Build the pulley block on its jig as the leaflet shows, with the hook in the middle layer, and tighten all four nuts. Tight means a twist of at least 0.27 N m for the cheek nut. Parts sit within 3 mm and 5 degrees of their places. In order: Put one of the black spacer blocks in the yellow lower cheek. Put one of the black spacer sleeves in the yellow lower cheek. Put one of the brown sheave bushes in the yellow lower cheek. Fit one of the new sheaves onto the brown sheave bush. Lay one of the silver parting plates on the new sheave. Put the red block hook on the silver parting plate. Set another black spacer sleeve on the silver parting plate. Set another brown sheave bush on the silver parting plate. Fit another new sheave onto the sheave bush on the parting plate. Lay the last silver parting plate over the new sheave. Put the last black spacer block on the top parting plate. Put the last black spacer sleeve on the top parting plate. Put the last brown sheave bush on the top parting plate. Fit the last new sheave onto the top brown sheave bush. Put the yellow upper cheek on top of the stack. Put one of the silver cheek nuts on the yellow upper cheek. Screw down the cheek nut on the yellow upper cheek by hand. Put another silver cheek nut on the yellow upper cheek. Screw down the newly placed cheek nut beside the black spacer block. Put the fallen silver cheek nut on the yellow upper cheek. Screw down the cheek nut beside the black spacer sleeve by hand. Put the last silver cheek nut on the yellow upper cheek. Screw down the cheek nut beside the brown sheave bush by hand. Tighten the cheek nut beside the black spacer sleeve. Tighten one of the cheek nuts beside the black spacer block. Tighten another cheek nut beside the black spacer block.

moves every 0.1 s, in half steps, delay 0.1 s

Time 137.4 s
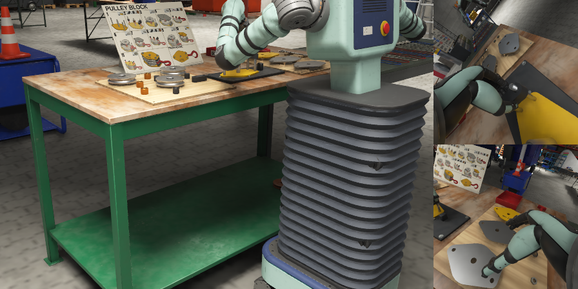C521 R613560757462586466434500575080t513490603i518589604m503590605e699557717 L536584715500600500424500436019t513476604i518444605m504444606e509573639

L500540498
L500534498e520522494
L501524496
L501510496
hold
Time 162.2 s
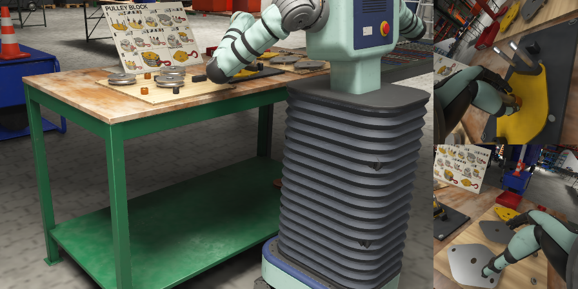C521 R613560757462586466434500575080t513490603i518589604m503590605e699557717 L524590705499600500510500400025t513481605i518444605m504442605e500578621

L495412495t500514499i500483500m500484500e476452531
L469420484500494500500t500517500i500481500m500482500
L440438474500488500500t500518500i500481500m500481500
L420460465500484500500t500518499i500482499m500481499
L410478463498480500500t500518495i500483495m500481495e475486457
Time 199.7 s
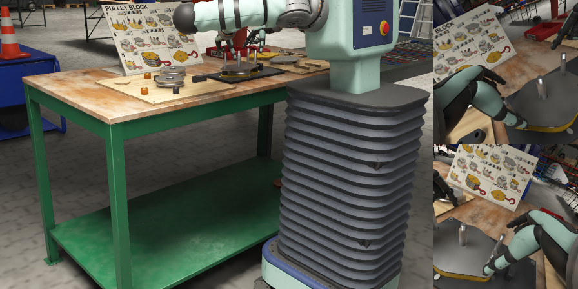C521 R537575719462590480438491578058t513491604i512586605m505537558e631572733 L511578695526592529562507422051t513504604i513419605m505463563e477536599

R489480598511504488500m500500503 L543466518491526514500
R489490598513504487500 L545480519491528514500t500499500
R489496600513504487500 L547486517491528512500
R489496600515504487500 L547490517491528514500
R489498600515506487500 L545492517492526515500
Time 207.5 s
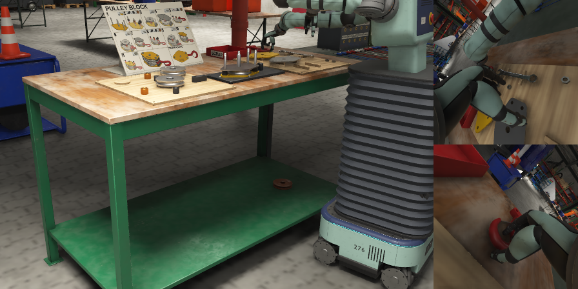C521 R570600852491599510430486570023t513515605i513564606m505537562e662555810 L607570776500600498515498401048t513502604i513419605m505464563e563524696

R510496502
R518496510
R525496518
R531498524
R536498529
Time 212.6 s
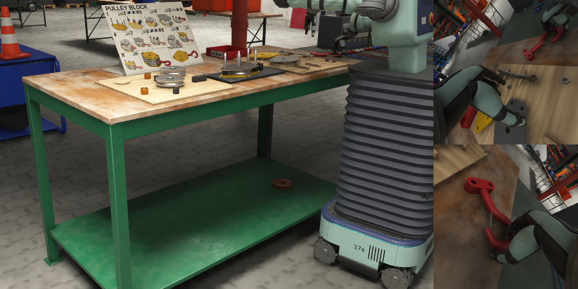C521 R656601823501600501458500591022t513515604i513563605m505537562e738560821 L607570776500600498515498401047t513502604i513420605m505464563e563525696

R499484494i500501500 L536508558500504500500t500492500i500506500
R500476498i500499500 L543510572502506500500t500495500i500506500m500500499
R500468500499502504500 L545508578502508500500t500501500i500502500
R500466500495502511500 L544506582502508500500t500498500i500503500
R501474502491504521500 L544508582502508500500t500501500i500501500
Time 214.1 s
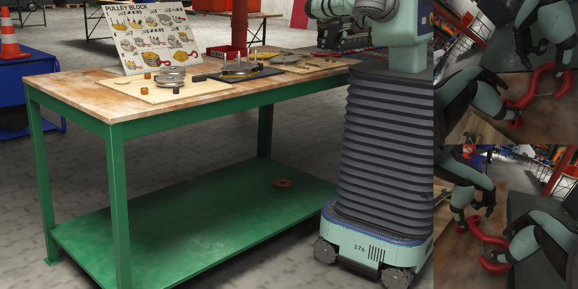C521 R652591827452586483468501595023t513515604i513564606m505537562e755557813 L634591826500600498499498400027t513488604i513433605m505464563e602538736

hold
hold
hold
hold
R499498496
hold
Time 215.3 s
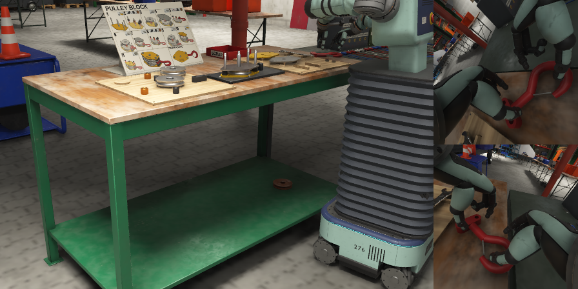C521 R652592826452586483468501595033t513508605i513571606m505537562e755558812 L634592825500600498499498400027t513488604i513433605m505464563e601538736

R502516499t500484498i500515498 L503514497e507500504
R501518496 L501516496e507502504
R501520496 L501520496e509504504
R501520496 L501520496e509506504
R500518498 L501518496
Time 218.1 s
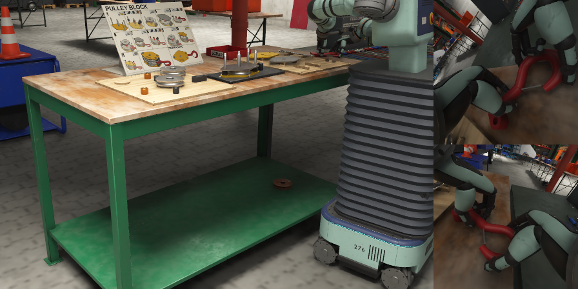C521 R652602827451586483467500594048t513497604i512579605m505537559e756565808 L635602826500600498499498400005t513474603i513448604m505464560e605540737

Lt501484495
Rm500500497 Lm500500497
hold
R500496498 L499496498
Rm500500498 Lm500500498
R500494498 L499494498
hold
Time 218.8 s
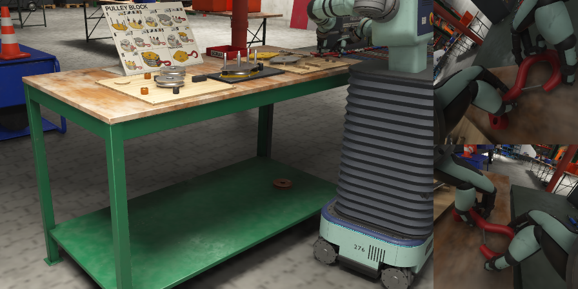C521 R652602827452586482467501594048t513498605i512580605m505537554e756565808 L635602826500600498499498400005t513474604i513448604m505464555e604540737

R500490498t499521500m500501498 L499492496m500499498
R501488496 L499490496
R503488497 L501488496
R503486497 L501486496
R503486495 L501486496
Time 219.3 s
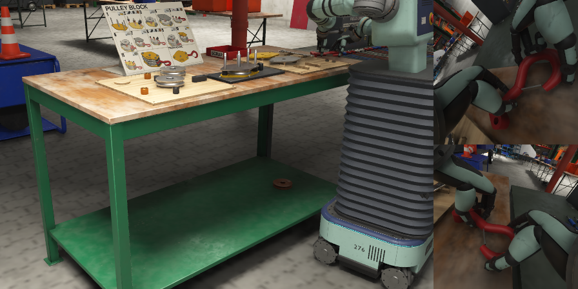C521 R652600827452586483467501594048t513498604i512580605m505538553e756564809 L635601826500600498499498400005t513473604i513448604m505463553e604539737

R501486494 L501486496
R501490496 L499488496
hold
hold
R503480497t500523500i502475500 L501480496t501482493i503517493
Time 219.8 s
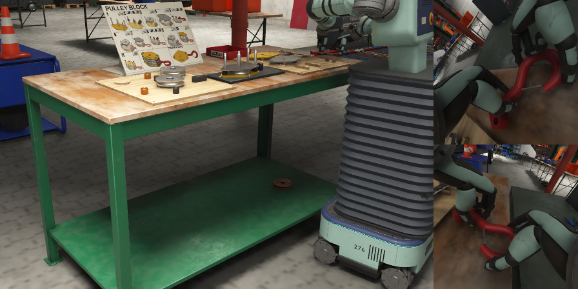C521 R652599826452586482467501594048t513498604i512580605m505538552e756563809 L635599826500600498499498400006t513474604i513448604m505463553e604538737

R501464496t500526500i502473500e498474516 L499464494t501480492i503519492e497470503
R494452490i502472499e491470522 L493450488500498502500t502478492i504520492
R484446482502498500500 L484442482500496502500
R468448468502494500500i502473499 L467446466500494500500
R453458456500490500500 L452458450500492500500i504520491
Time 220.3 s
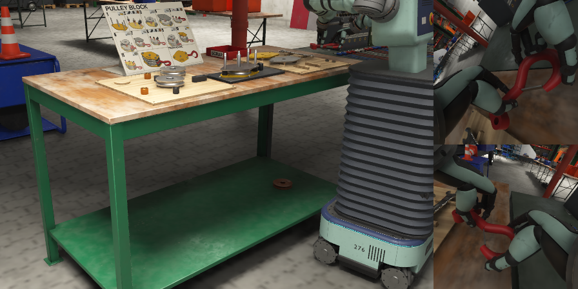C521 R648588823452586482465500594048t512498605i512579605m505538552e752558815 L631588822499600498502498400005t513474604i513449604m505463553e596529734

R442470447500488500500 L444472442500490500500
R441482447500488500500 L442484439500490500500t501479492i503519492
R440488449500488500500 L442490439498488500500
R440492449500488502500 L442490439498488500500
R441494447500488502500 L443488437498488500500t501480493i503518493e452482450
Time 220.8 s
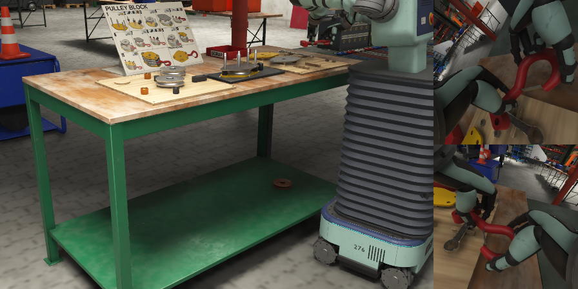C521 R633584811454586478457500590048t512498604i512579605m505538552e735565820 L616585808499600498511499401005t513474604i513449604m505463553e582524724

R442494447500486500500 L443488435498488500500e455482446
R442494447500486500500 L443488437498488500500t501481493i503517493e459484445
R443492446500488502500t503527499 L442488439500488500500t501483494i503516494e464484444
R443490446500488502500 L442490439500486502500t501486495i503514495
R443490446500486502500 L443492437498486501500t501487495i502513495
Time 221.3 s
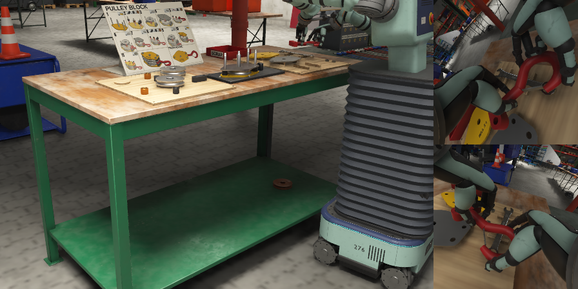C521 R616584797457586472447500585048t512498604i513579605m505538552e714572820 L600583792499600499523499403005t513473604i513448605m505463553e570520709

R445490446500486502500 L443492435498486500500t501488496i502512496
R445490446500486502500 L443490435498486500500t501486495i502514495
R445490446502486500500 L445490436500486500500t501480492i503518492
R445488444502486500500 L448490434500486502500t502478491i504520491
R447486445500486502500 L450490433498488501500t502477491i504521491
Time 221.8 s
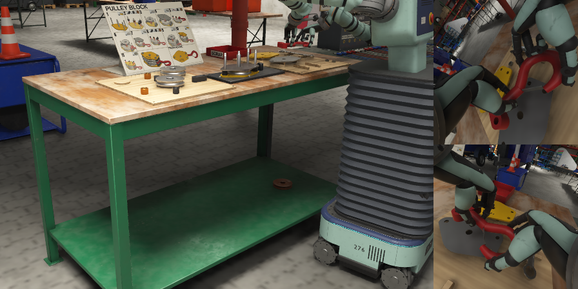C521 R598582781461586467435500576048t513498604i513579605m505538552e690575814 L583582774499600498537499407005t513474604i513449604m505463553e561517687

R449484447500486502500 L450488433498488500500i504521491
R451482447500486502500 L451486435500486500500
R451482447500486502500 L451484435500486502500t502478491
R451480445500488502500 L454478434498486501500t501480492i503519492
R452478442500488502500e440480474 L456472434498488500500t500481493i502518493e505476433
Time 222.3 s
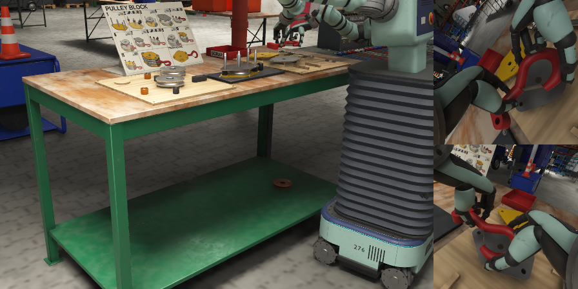C521 R585580768465586462426500567048t513498604i513579605m505538552e676573809 L570580758499600498547499412005t514473604i514448605m505463553e559515671

R454472442500488502500e443474472 L458470435500488500500t500482493e509474434
R454466442500488502500e444472468 L462470436500488502500t500479492i501521491
R456462440500488502500e445470464 L462468434498488501500t501481493i503519492
R459464439500490502500e447468465 L463466432498488500500t501483494i503517494
R459468439497490503500e449454474 L458468433498490500500t501485495i503515495
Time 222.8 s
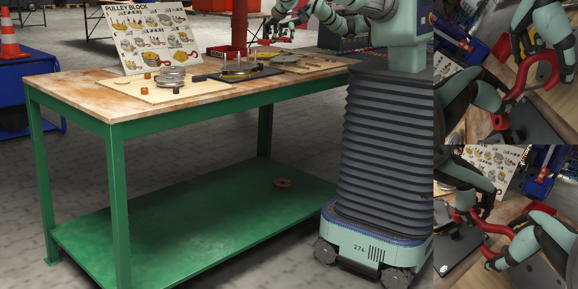C521 R571573751470586458419500558048t513498604i513579605m505538552e659566800 L557572740499600498557499418005t513473604i513448605m505463553e562509651

R456474440497490503500e453450473 L456474434498492501500t501487496i502513496
R457484449500492502500e461466464 L458484443500492502500t501488496i502511496
R463496456500494502500t500527500e470482460 L462494452500492500500t500490497i501509497
R474506471e483494469 L473504467t500491498i501508498
R485510484 L486510480t500490497i501508497
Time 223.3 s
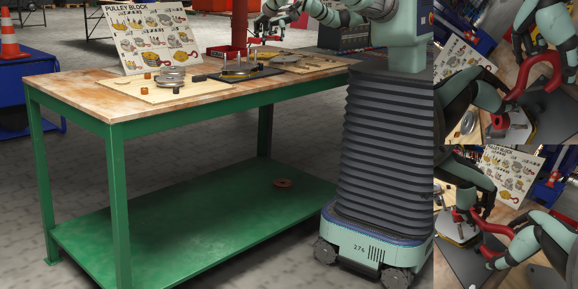C521 R559570736473585456415500552048t514498604i513579605m505538552e647556790 L545569724499600498563499422006t513474604i513449605m505463553e568506635

R497506495 L496506493t500488497i501509497
Lt500490497i501508497
hold
hold
R503496503 Lt501486495i502511496
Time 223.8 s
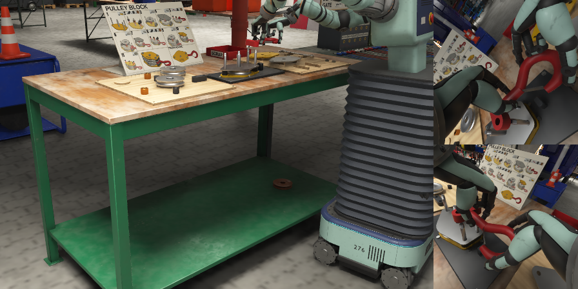C521 R557572734472585455415499552048t513498605i513579605m505538552e646556787 L544571723499600497563498423006t513475605i513449605m505463553e569507634

R507498506 L506498501t502478492i504518493
R510502509498498501500 L507500504498500501500t502476490i504521491
R509504506 L509502504i502522490
R505504503 L508504502i500522490
R504504501 L504506499
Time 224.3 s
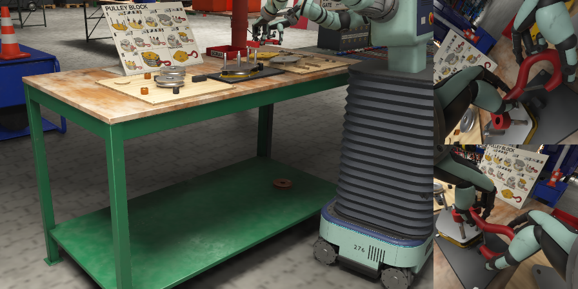C521 R558574735472584454414500552048t513498605i513579605m505538552e647558788 L545573723498600496563498423005t514473604i515448605m505463553e568507635

R504506501 L504506499
R504506501 L504504499
R504506501 L504504501
R504506501 L504506501
R504504501 L504506501
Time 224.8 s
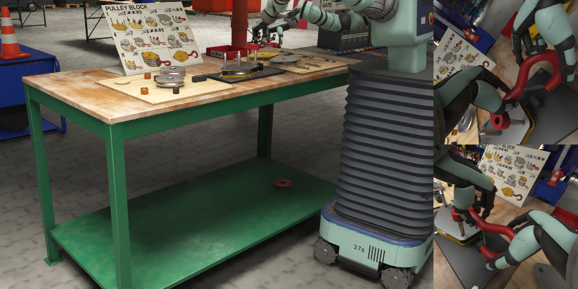C521 R558577735472584454414500552048t513498605i513579605m505538552e647559788 L545576723498600496563498423005t514473604i514448605m505463553e568508635

R504494501 L504494501
hold
hold
hold
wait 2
R504490501504500499500 L502494499505500497500
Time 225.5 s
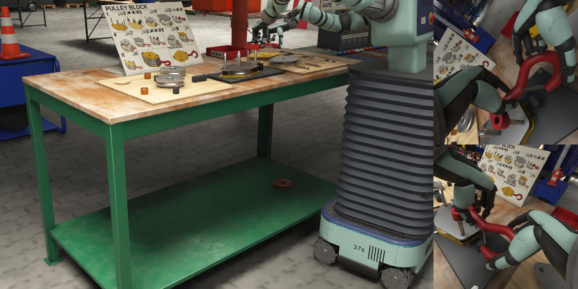C521 R558577735472584454414500552048t513498605i513579605m505538552e648560788 L545576723499600496563498423005t514473604i514448605m505463553e567508635

R504486501509500496500 L500494498507498496500
R502488499 L500494498505498497500
hold
R502494499 L502496499
R504494499
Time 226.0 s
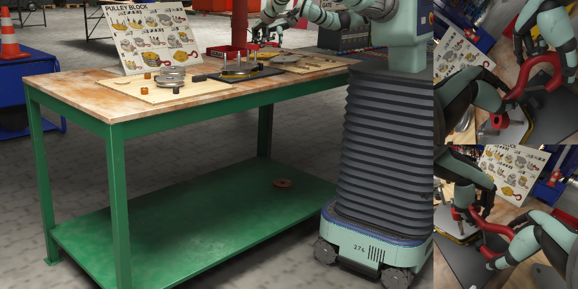C521 R557576735474587457414500552048t513498605i513579605m505538552e646558787 L544575723501600500564499423005t514473604i514448605m505463553e568508634

hold
R506494501 L506496501
hold
R503492503 L504494501
hold
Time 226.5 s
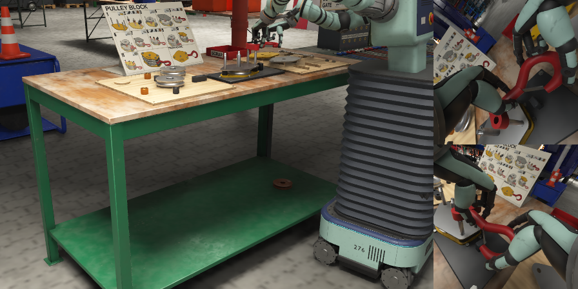C521 R557576735474587457415500552048t513498605i513579605m505538552e646558787 L544575723501600500564499423005t513473604i514448605m505463553e568508634

R504494501
hold
L502496499
L504496501
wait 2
Lt503478491
Rt499527499i502473499
R506492501
R509492504
hold
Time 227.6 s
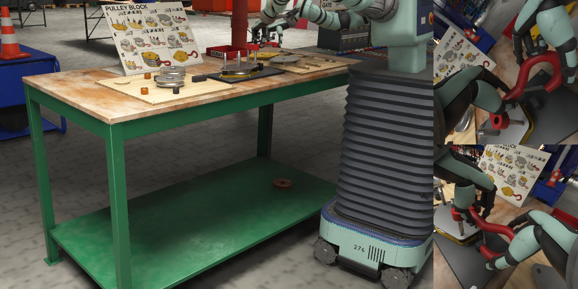C521 R557576735474587457415500552048t513498605i513579605m505538552e646558787 L544575723501600500564499423005t513473604i514448605m505463553e568508634

hold
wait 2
R505494503502498500500 L504498499
R505498503 L504502499502500500500
R507502504 L504506501
R507504504 L504508501
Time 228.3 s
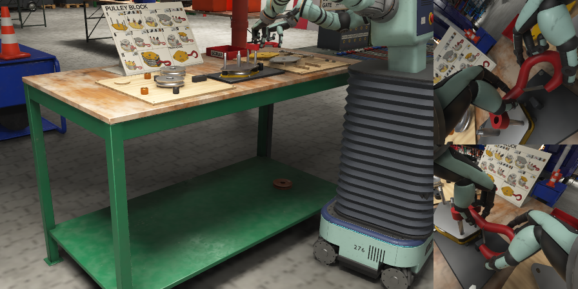C521 R557576735474587458414500552048t514498604i513579605m505538552e646558787 L544576723501600501564500423005t514473604i514448605m505463553e568509634

R505504503 L504510499
R505490503 L504492501
hold
hold
hold
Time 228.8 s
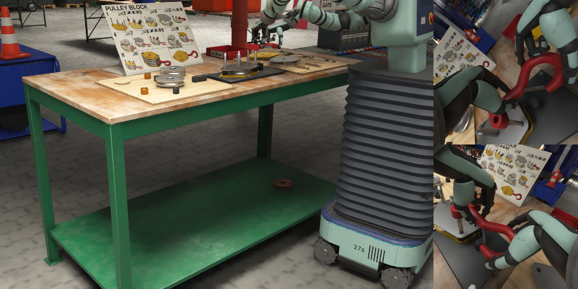C521 R558577735474587458414499552047t514498605i514579605m505538552e647558787 L544576723501600501564500423005t514473604i514448605m505463553e568509634

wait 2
R506490501 L502494499
R504486501
L502494499
R504490501
L502496499
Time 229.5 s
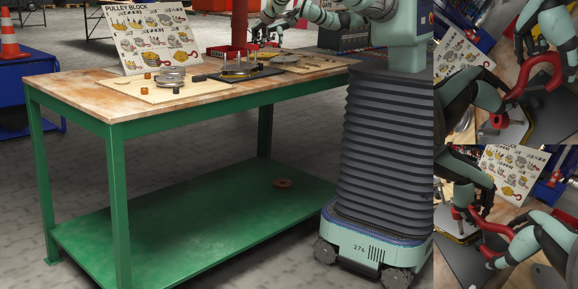C521 R557576735474587458414499552048t514498605i513579605m505538552e646558787 L544575723501600501564500423005t514473604i514448605m505463553e568509634

hold
hold
hold
R502492500 L502496500
R500494500 L500496500
R502496500 L500498500
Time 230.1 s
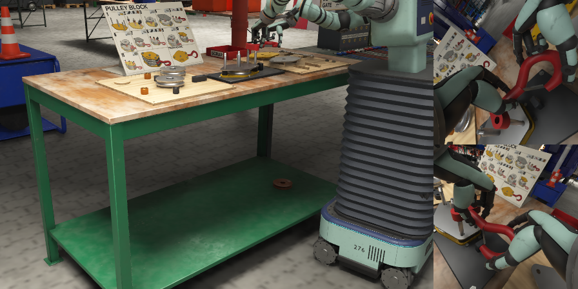C521 R557576735474587458414499551047t513498604i513579605m505538552e646557786 L544576723501600501564500423005t514473604i514448605m505463553e568509633

R504500501 L502500500
R504504501 L504502499
R504504501 L504502499
R504504501 L504504501
R506506501 L504504501
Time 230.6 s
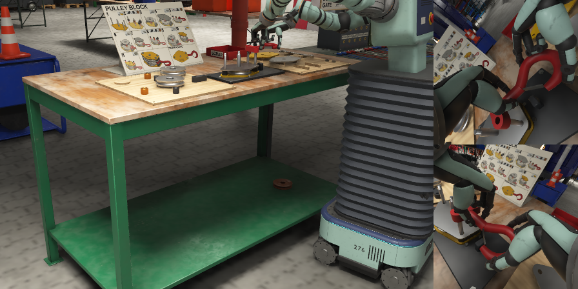C521 R557578735474587458414499551048t512498604i513579605m505538552e646558786 L544577723501600501564500423005t514473604i514448605m505463553e568509634

R506506501 L504504501
R504504501 L504504499
R504504499 L502504499
R506506499 L504506499
R506504499 L504504499
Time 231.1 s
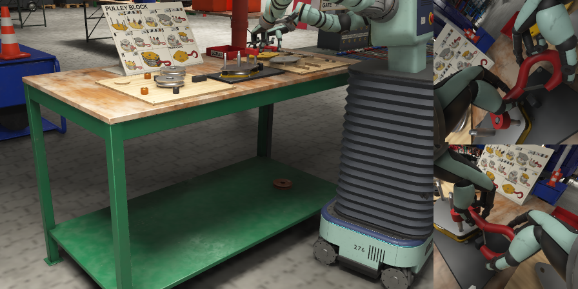C521 R557581735474587458414499551048t512498604i513579605m505538552e647559786 L544580723501600501564500423005t514473604i514448605m505463553e568510634

R506502501 L504504501
R504504501 L504504501
R504506501t501526500 L502506499
R504504501 L502506499
R506504499 L504504499
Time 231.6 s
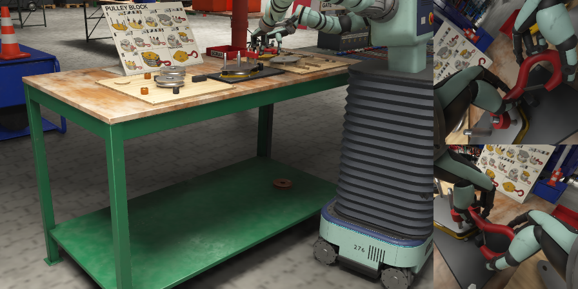C521 R557584735474587458414499552048t512498604i513579605m505538552e647561786 L544583723501600501564500423005t514473604i514448605m505463553e567512635

R506504499 L504504499
R504504501 L504504499
R504504501 L504504501
R506506501 L504506501
R504504501 L504504499
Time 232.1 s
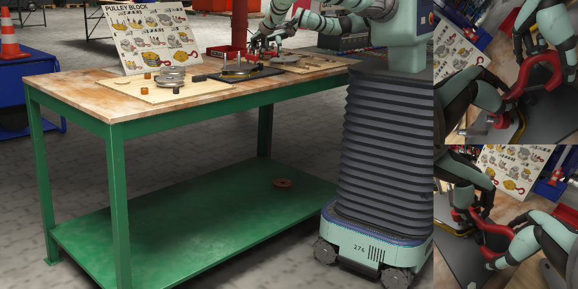C521 R557586735474587458414499551048t513498605i513579605m505538552e648562785 L544586723501600501564500423005t514473604i514448605m505463553e566513636

R504504501 L502504499
R504504499 L502506499
R504504499 L502504499
R504504501 L504504501
R506504501 L504504501
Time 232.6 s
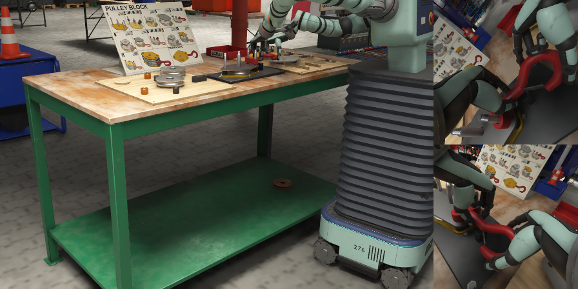C521 R557589735474587458414499551048t513498605i513579605m505538552e648563785 L544589723501600501564500423005t514473604i514448605m505463553e566514636

R506504501 L504504501
R504504501 L502504500
hold
hold
L502494500
hold
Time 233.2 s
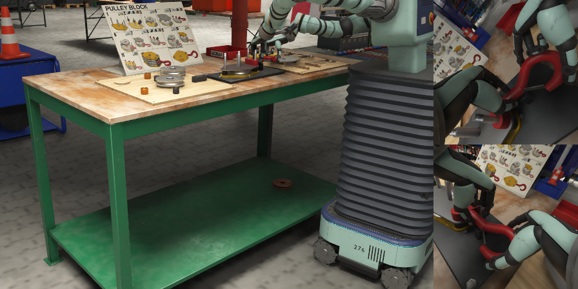C521 R557591735474587458414499551048t513498605i513579605m505538552e649564785 L544590723501600501564500423005t514473604i514448605m505463553e565515637

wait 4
R504496501t500515501i500485501 L504498499t501487496i501513495
Rt500501500i500499500 Lt500499500i500501500
Rt500499500i500501500 Lt500501500i500499500
Rt500499500i500501500 Lt500502500i500499500
Rt500498500i500501500 Lt500502500i500499500
Rt500498500i500502500 Lt500503500i500498500
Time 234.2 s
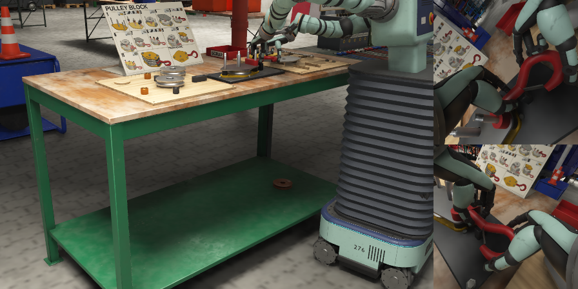C521 R557591735474587458414499551051t513496604i513582605m505538552e649564785 L544591723501600501564500423008t514475604i514446605m505463553e565515637

Rt499494499i500506499m500499503 Lt499508500i500492500m500501503
R504496499t500496499i500506499m500499506 Lt499512500i500486500m500501506
Ri500504499m500499507 Li499490500m500501507
Rm500499506
Rm500500504 Lm500500504
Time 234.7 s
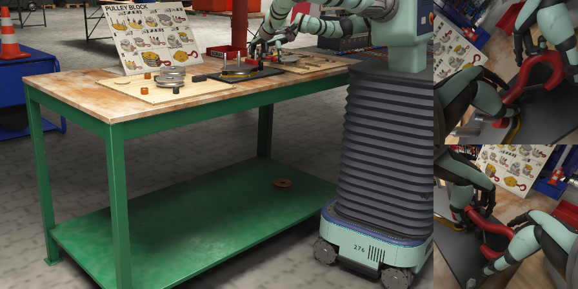C521 R557591735474587458414499551059t513491603i513589604m505536558e649565785 L544591723501600501564500423023t513485604i514434606m505464558e565515637

Rm500500503
hold
L502496500
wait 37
R502494500 L504494501
R502492500 L504492501
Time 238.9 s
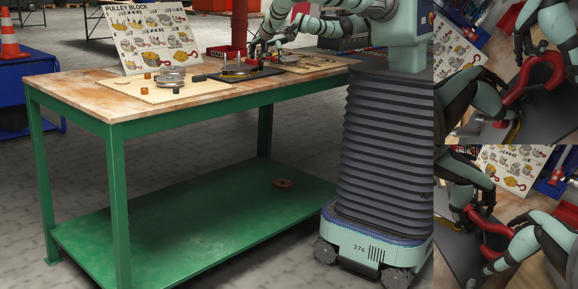C521 R557591735474587458414499551059t513491603i513588604m505536562e649565785 L544591723501600501564500423026t513488604i513434605m505464562e565515637

R504490501 L504490501
R504482501 L504484499
R502472499 L504474499
R502462499 L504462501
R504452501 L504452501
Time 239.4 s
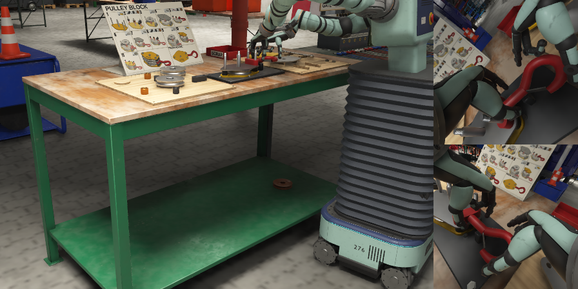C521 R557585735474587458414499551059t513491603i513588604m505536562e648562785 L544585723501600501564500423026t513488604i513434605m505464562e566513635

R507436506500502500500 L502444492
R512418511500504500500 L496436474500502502500
R525424526500504502500e498460536 L491442453
R543454551500504500500e519468566 L483462430498504500500
R557480573498504500500e541500569 L476480416498506500500
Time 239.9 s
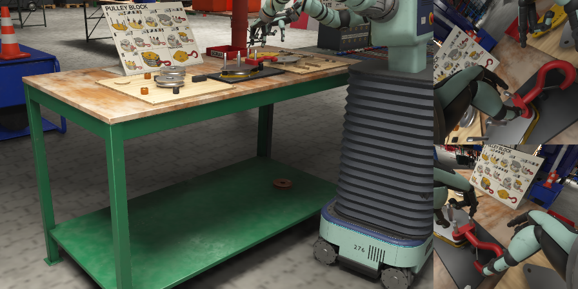C521 R562569741472587459416499554059t513491603i513589604m505536562e648554794 L541572712500600500562500422026t513488604i513434605m505464562e574507625

R563492583498504500500e555524564 L474490410498506500500
R566498585500504500500e561522564 L472494407498506500500
R568498586500506498500 L470496407498508500500
R568498586499506498500 L470496407498508500500
R567500583499504498500 L472496409498508500500
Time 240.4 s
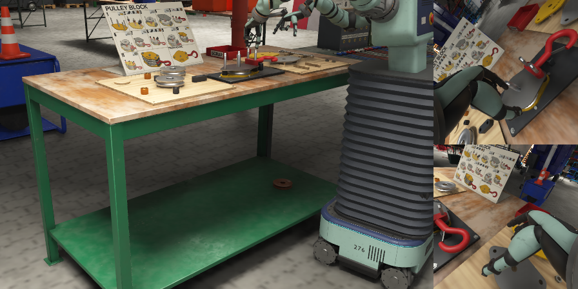C521 R580568764470586459419499558059t513491603i513589604m505536562e667559812 L532571687501600500557499418026t513488604i513434605m505464562e588504612

R565500583500504498500 L473496412500508500500
R564500587500504500500 L474496410498508501500
R564502587500504500500 L476498410498508501500
R564500585500506498500 L476500410498508500500
R566498585499506498500 L472504409498506500500
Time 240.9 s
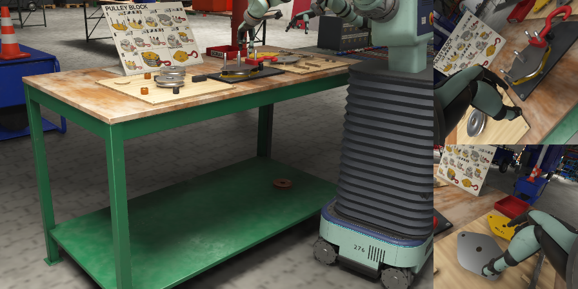C521 R597568787468586461422499562059t513491603i513589604m505536562e690559824 L524571662501600499551499414026t513488604i513434605m505464562e594504607

R568498586498504500500 L470510409498506501500e497514497
R565496583500504500500 L474518416498506501500
R559496573500504498500 L482526428498506500500
R552498566e569490504 L486532439
R546500558498502500500 L491538459500502502500
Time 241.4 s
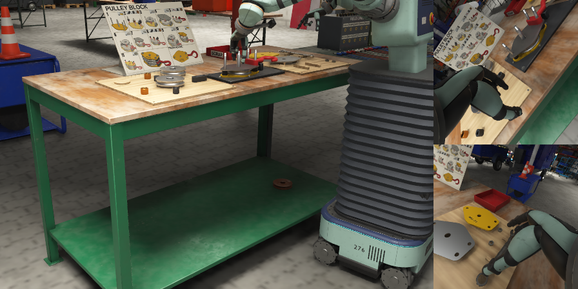C521 R613567808467586461424500565059t513491603i513589604m505536562e714556828 L517578640501600499547498412026t513488604i513434605m505464562e592507608

R538502548 L497538479498504501500
R524502528500502500500 L500524492
hold
hold
L502498500
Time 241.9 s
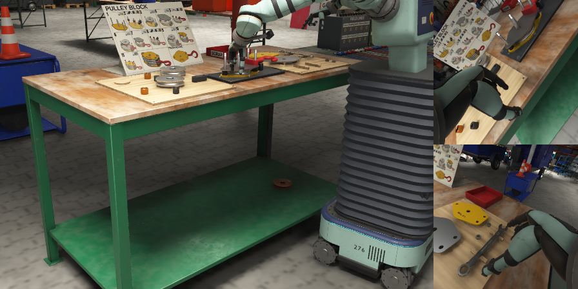C521 R618568815467586461424500565059t513491603i513589604m505536562e721555828 L516583637501600498545498411026t513488604i513434605m505464562e590511608

hold
hold
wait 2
R502498500 L506496501
hold
R502498500 L505496503
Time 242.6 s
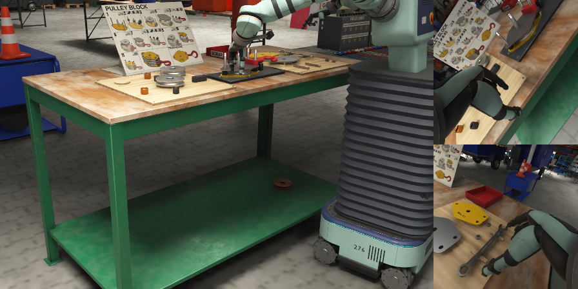C521 R618568815467586461424500566059t513491603i513589604m505536562e721555828 L516584637500600497545498411026t513488604i513434605m505464562e590511608

hold
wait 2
L502496499
hold
hold
B500502499
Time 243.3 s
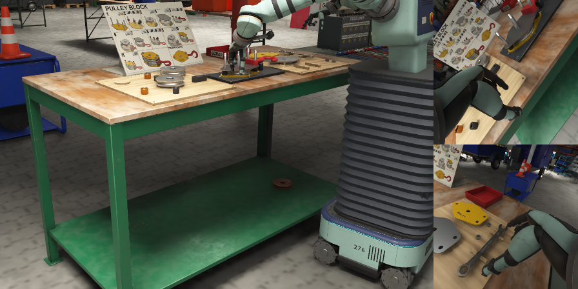C521 R618568815467586461424500566059t513491603i513589604m505536562e721555828 L517584637500600498545498411026t513488604i513434605m505464562e590511608

B501510496
B502522491
R496496493 B503534486
B504545482
B505554478
